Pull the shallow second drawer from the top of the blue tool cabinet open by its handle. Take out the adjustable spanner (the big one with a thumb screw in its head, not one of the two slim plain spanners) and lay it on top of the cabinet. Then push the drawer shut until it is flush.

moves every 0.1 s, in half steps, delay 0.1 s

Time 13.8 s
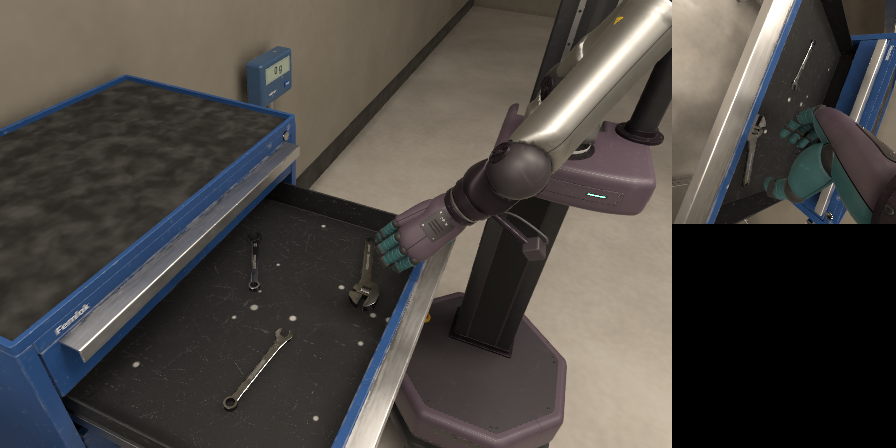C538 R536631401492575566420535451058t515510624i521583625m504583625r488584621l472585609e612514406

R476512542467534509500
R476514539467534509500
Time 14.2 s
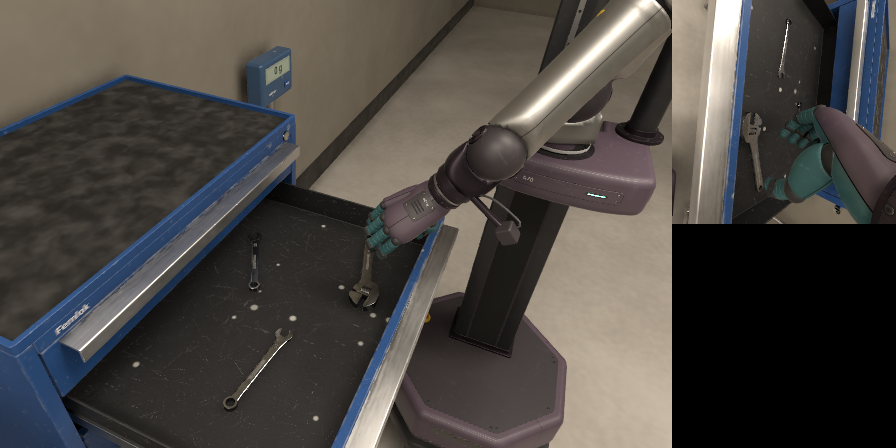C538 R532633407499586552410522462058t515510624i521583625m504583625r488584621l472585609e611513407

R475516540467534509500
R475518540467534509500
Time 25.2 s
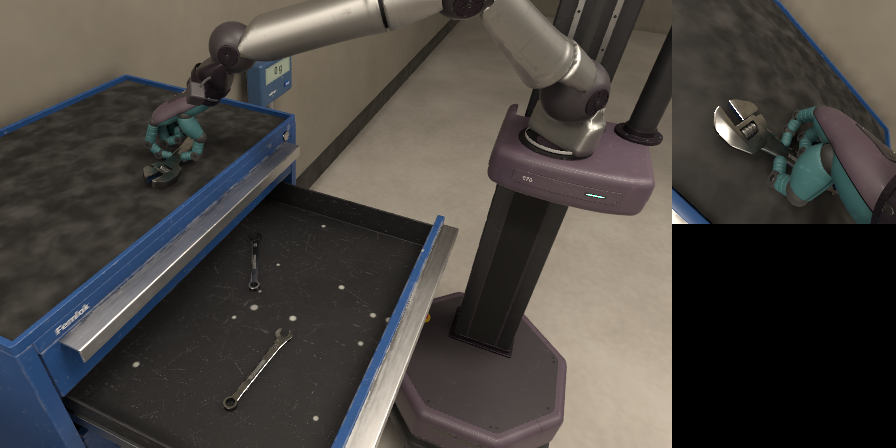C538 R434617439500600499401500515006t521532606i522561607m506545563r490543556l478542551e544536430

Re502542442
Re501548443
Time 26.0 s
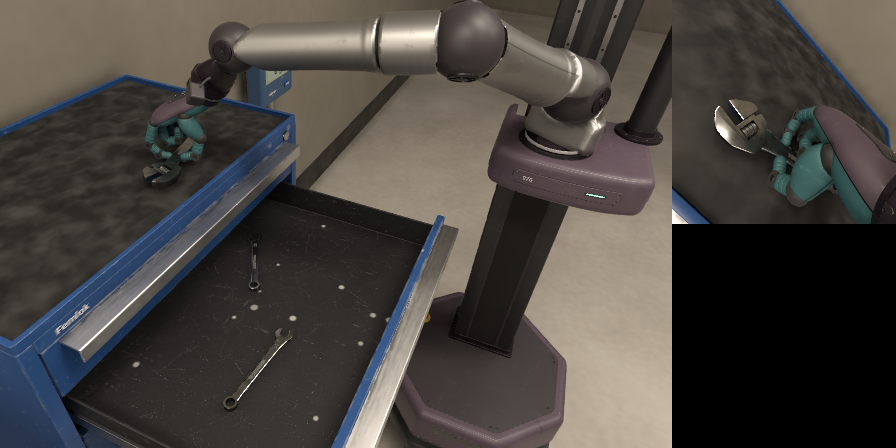C538 R434617439500600500401500515006t521533606i522562607m506545563r490543556l478542551e545551413

R503510500t501499500i501500500
Rt501497500i503502499
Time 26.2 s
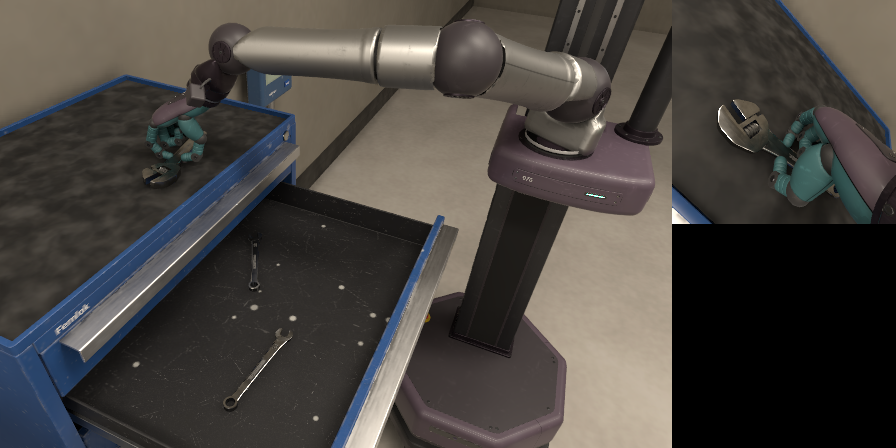C538 R434617439500600500401500515007t521532606i520563608m506545563r490543556l478542551e545556410

R503500500t500495501i501504499
R504480499t497488501i499510500m500499504r500500503l500500502
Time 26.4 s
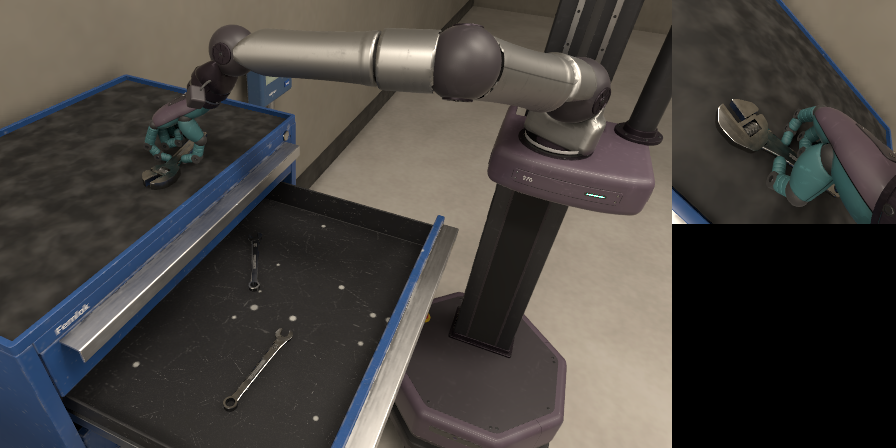C538 R433618439500600500401500515009t522530606i522564608m506545563r490543556l478542551e544557410

R507454500t496490500i497511500m500500506r500500504l501498505
R523432488505496504500t496494500i497506500m500500506r500496505l501497506
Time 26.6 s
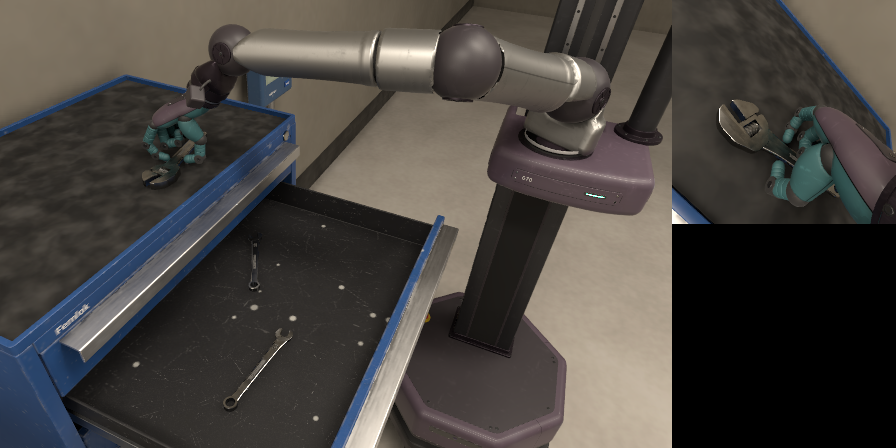C538 R434617439500600500401500515019t520523606i521570608m506544565r490543558l478542552e545557409

R548424471512490506500i497501500m500500506r500498505l500499503
R578440444520480510500i498499500m500499505r500500503l500500502
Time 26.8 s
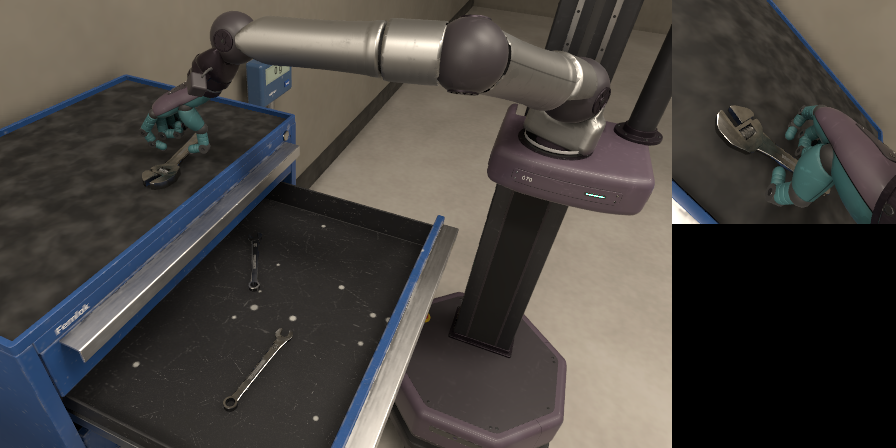C538 R435611438499600501401499514024t517520606i519574608m506544569r490541561l479540556e546554409

R605464430525474514500i498499500r500501503l500500502e618454415
R620486421529470516500m500500502r500500502
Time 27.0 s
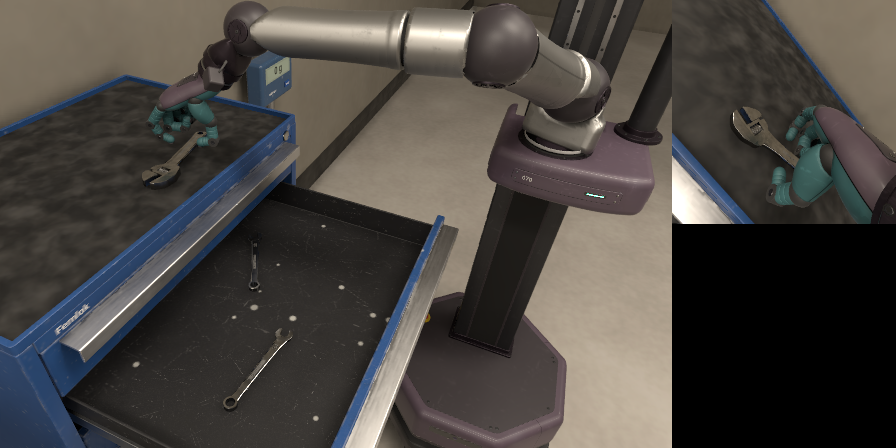C538 R441606434495600507400495508023t517520606i518574608m506543573r490541563l478540557e552550404

R628496418532470517500r500499503
R629502419532470517500r500499501l500500501e654468433
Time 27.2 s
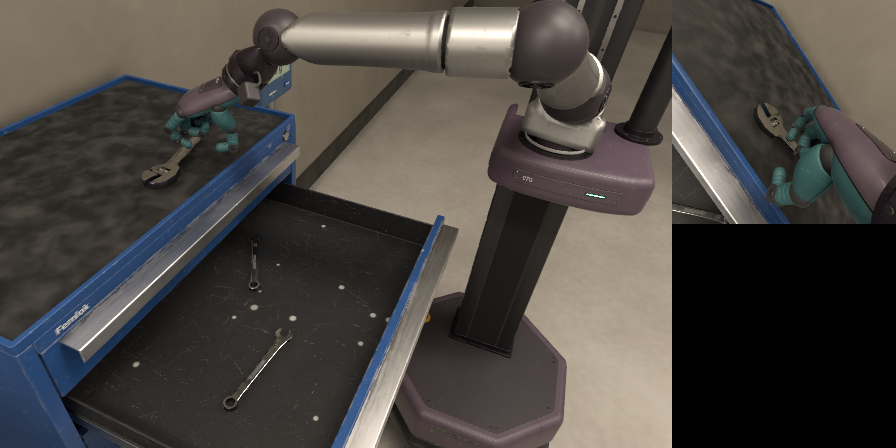C538 R451605427489598514401490499023t517520606i517573608m506543574r490541565l478540558e564546396

R630510421532470517500r500500501e653476446
R629522422532470517500e650482458
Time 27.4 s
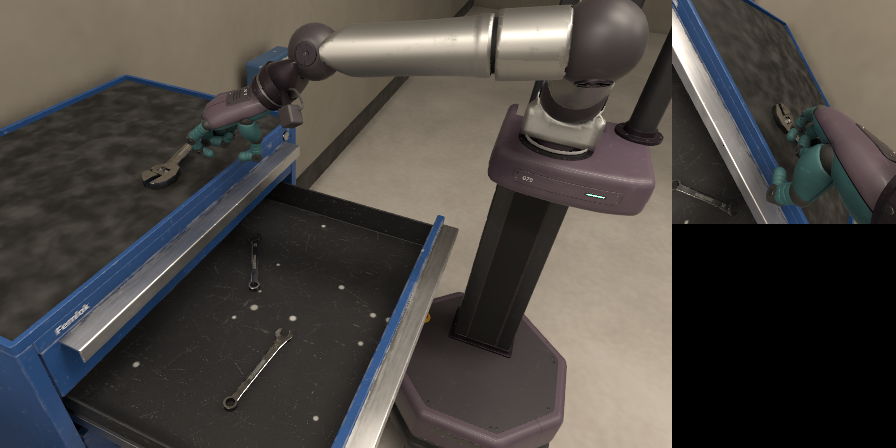C538 R461605420483596522402485489023t517520606i517573608m506544574r490540566l478540559e576542390

R626532422532470517500l501499501e647486471
R625540424532470517500e640488483
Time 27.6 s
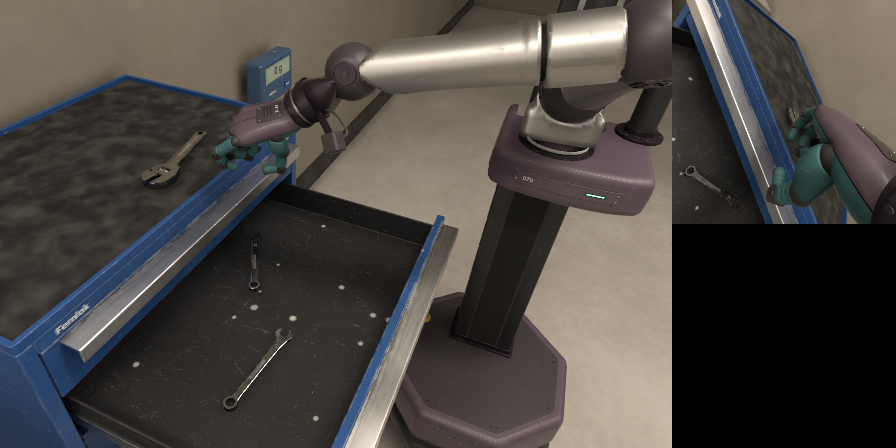C538 R471607413476593529404482479023t517520606i517573608m506544574r490540566l478540559e589540387

R625544427533470515500
R625542430533470515500
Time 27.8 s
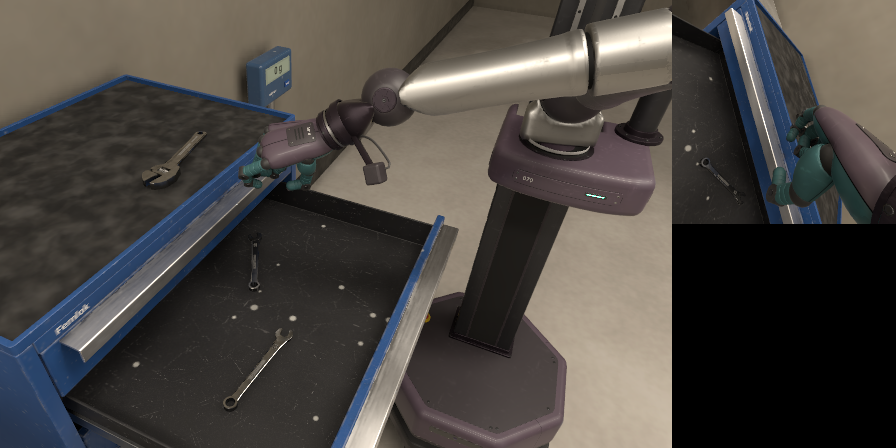C538 R481610407469588535407479469023t517520606i517573608m506544574r490541566l479539560e601539385

R625542430532468517500e603460527
R625540430532468517500e595464533
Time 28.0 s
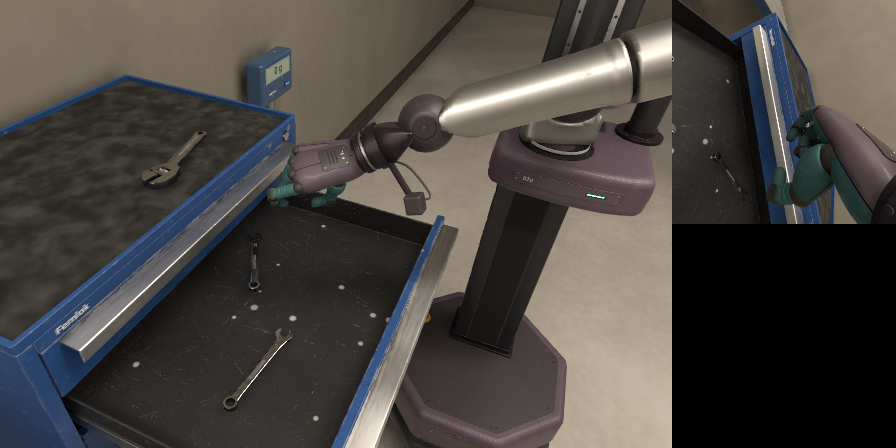C538 R492614401462583540411479459023t517520606i517573608m506544574r490541566l479539560e612538385

R622540427530468518500e601494521
R621542428532468517500e601516511
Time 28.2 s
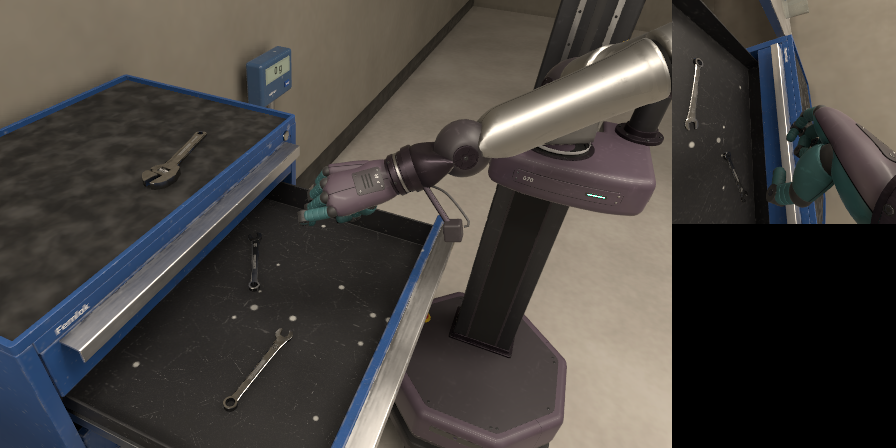C538 R502617395453577543417478449023t517520606i517573608m506544574r490541566l479539560e620534388

R622546430532470517500e602530508
R621546432532470517500
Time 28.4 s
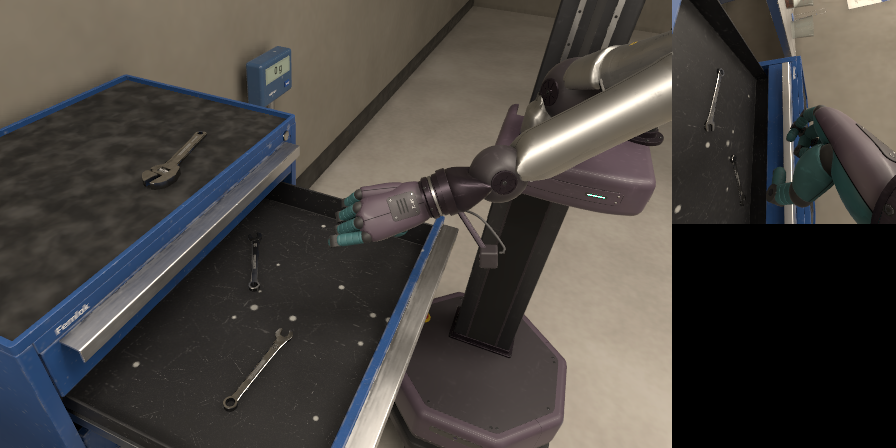C538 R511620388446571545423480440023t517520606i517573608m506544574r490541566l479539560e628535389

R622546434532470517500
R621544435532470517500
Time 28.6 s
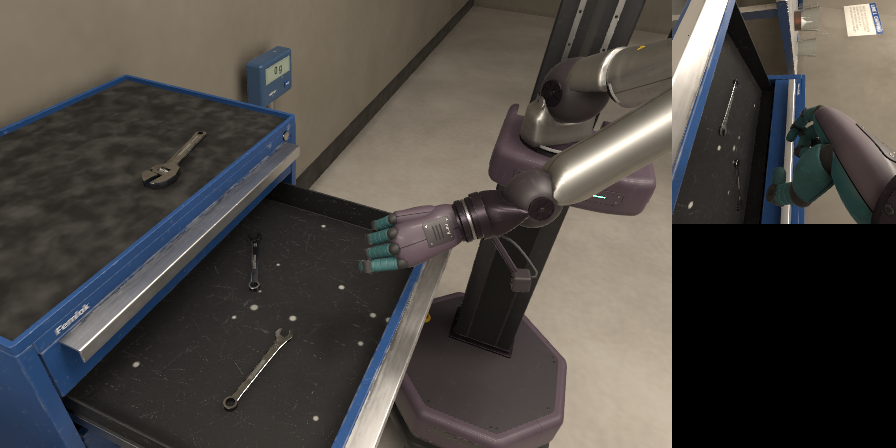C538 R521623382438564546430482431023t517520606i517573608m506544574r490541566l479539560e637537390

R619548436532470517500e581534520
R608566444532468517500e577560508
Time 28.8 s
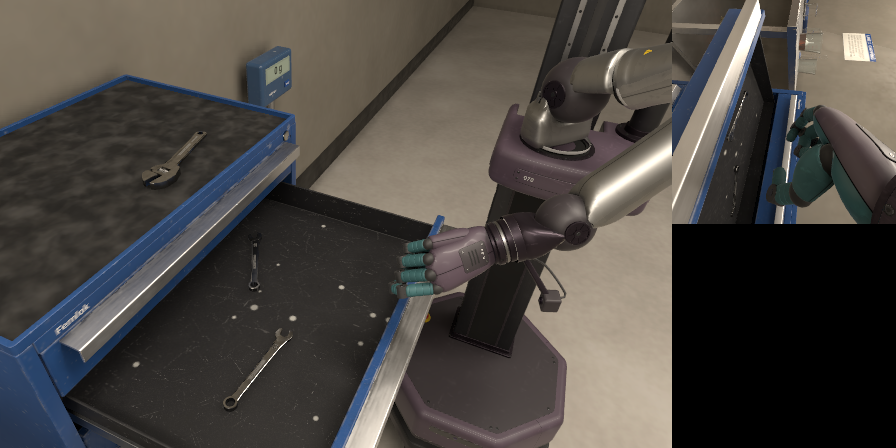C538 R531627376431556546437485424023t517520606i517573608m506544574r490541566l479539560e644539391

R590588455532468517500e573590495
R561610471530470518500
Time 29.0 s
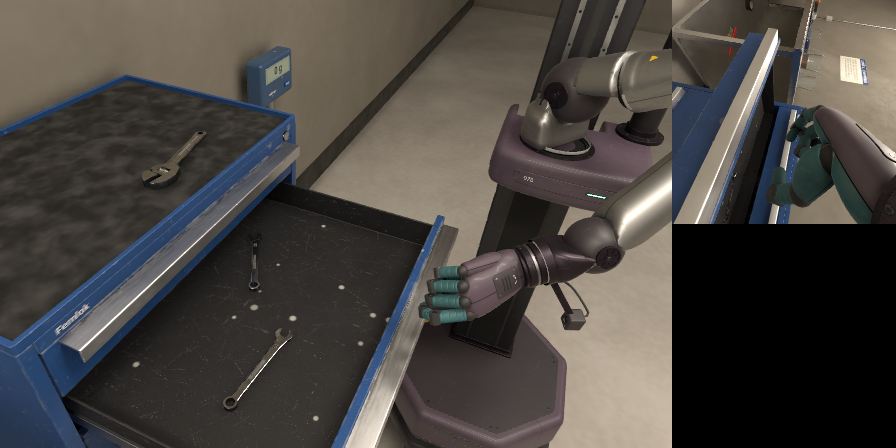C538 R540632371425548544445490417023t517520606i517573608m506544574r490541566l479539560e651543392

R531620488529472516500
R490598507521478512500
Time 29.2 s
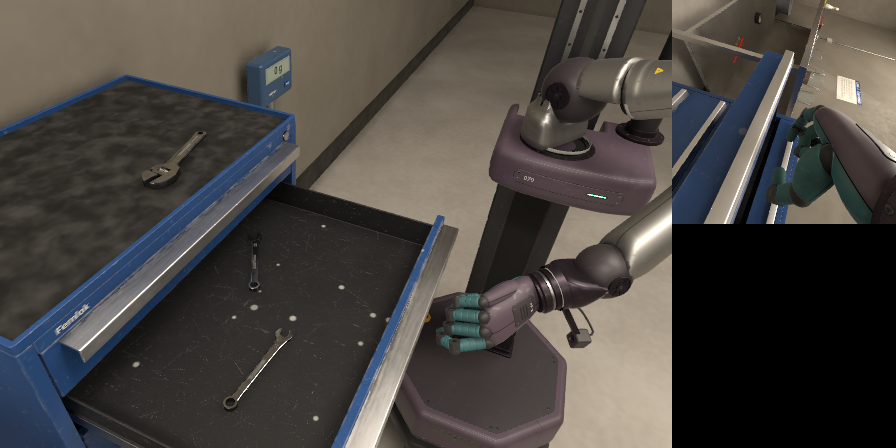C538 R545641368419540542452495412023t517520606i517573608m506544574r490541566l479539560e656552391

R456564522
R436532531e491576477
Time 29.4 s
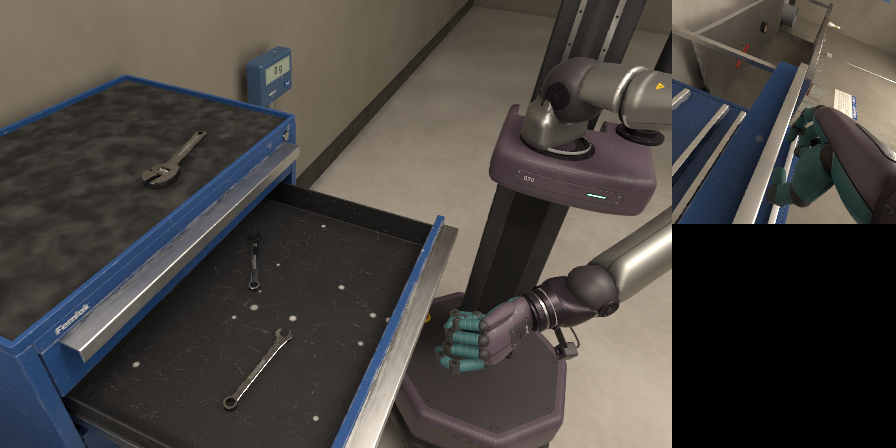C538 R544649369415535539458499409023t517520606i517573608m506544574r490541566l479539560e659564388

R430512533e475554476
R419502538e451530466
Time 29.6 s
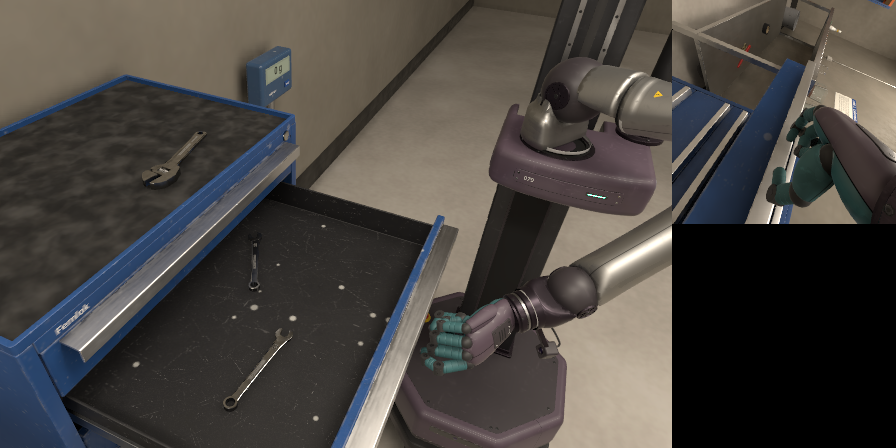C538 R538652371414534538459500409023t517520606i517573608m506544574r490541566l479539560e658571386

R405498546500500500500
R381498554
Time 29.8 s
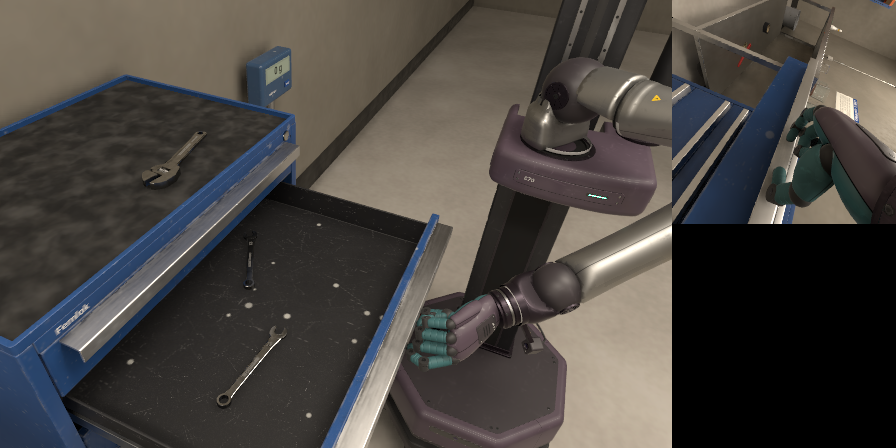C538 R533652373414534538460500408023t517520606i517573607m506544574r490541566l479539560e656574384

R369498557t499500501
R364500558
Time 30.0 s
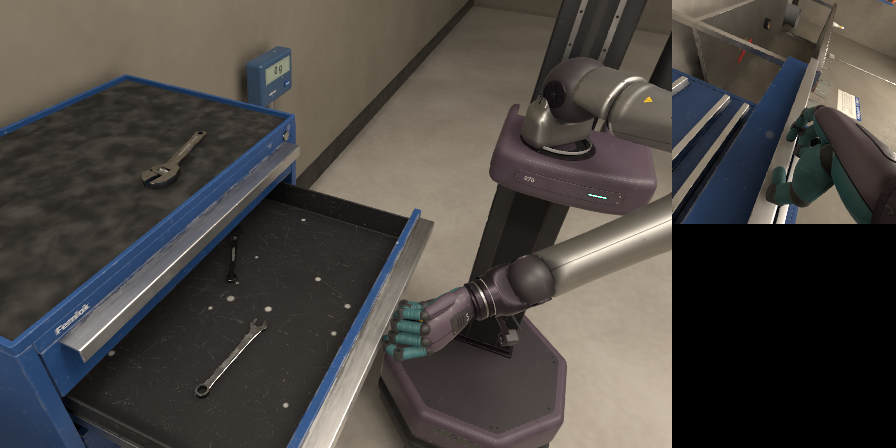C538 R526652376414534538460500409023t517520606i517573607m506544574r490541566l479539560e648575380

R363500559
R361500561
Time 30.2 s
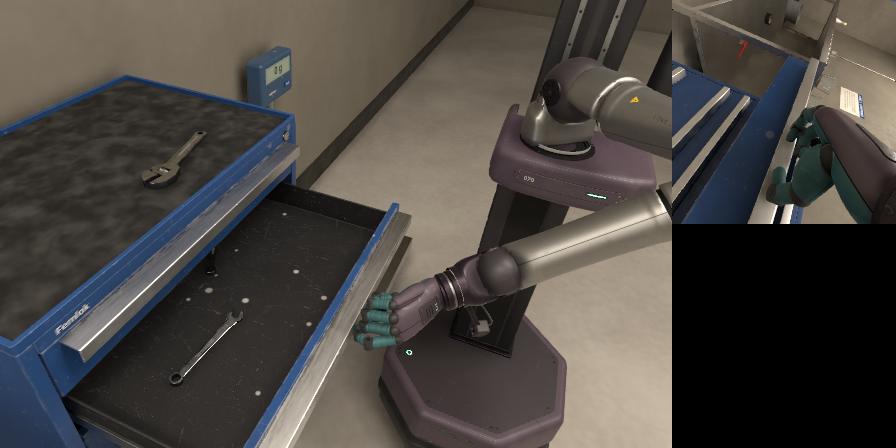C538 R512652382414534538459500409023t517520606i517573607m506544574r490541566l479539560e636575376

R361500563t499500500
R361500563i499501501
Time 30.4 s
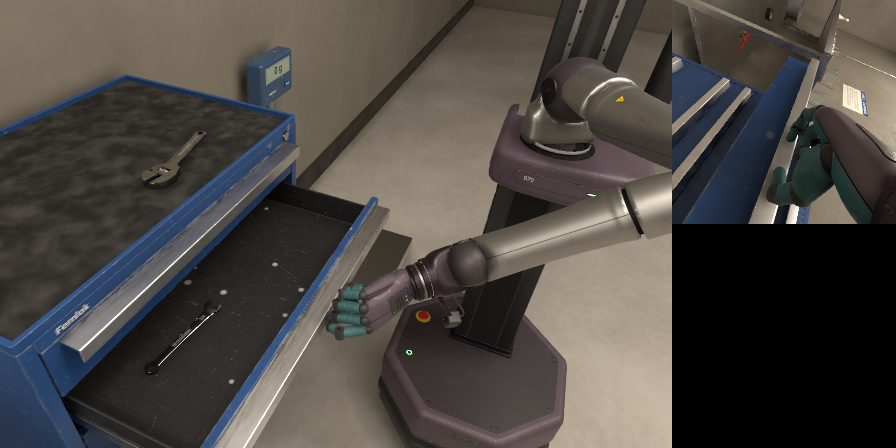C538 R501652387414534538459500409023t517521606i517573607m506544574r490541566l479539560e623575373

R362500565
R364498564t499500501
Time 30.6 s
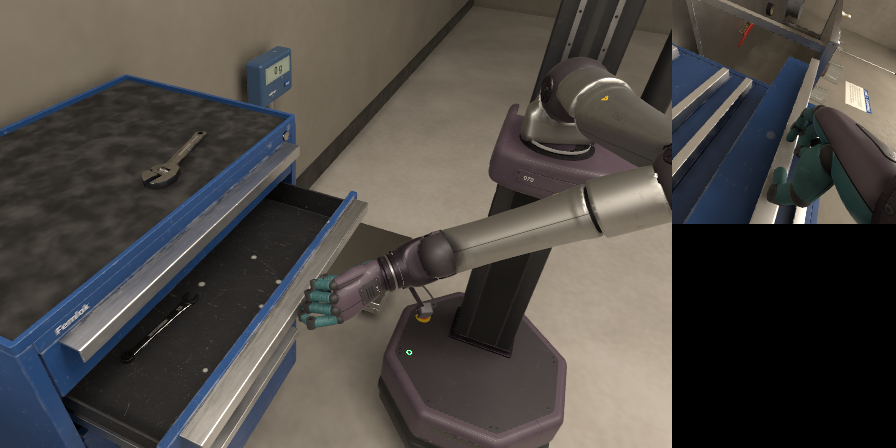C538 R490652392414534538459500409023t516521606i517573607m506544574r490541566l479539560e610576372

R368496563t500500501
R380494557i499501501
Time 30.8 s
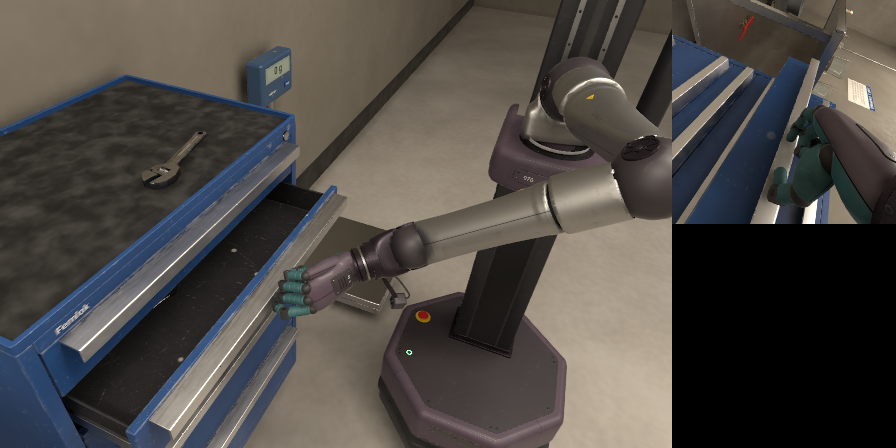C538 R480652397414534538459500409022t516521606i517573608m506544574r490541566l479539560e599577373

R396494550
R413494540
